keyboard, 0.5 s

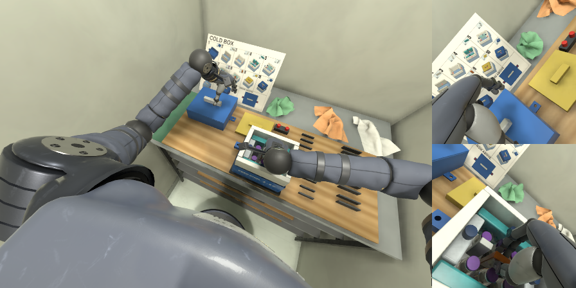R 206 570 277, 5 100 5, 42 -6 90, 9, tips 16 35 124, 24 59 125, 7 58 125, -10 42 56, -22 42 51. L 39 482 519, 0 100 0, -73 0 -69, 96, tips 15 12 123, 24 -106 124, 6 -107 125, -10 -40 66, -21 -39 60. Base. Camera 684, 0 87 50, 100 0 0

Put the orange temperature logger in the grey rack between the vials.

R> d1 r2 w1 z9 thumb -2 -20 6 index 2 13 3 middle 1 12 4 L> d39 f24 s8 q4 x40 thumb -1 -25 2 index 0 28 1 middle 0 23 0
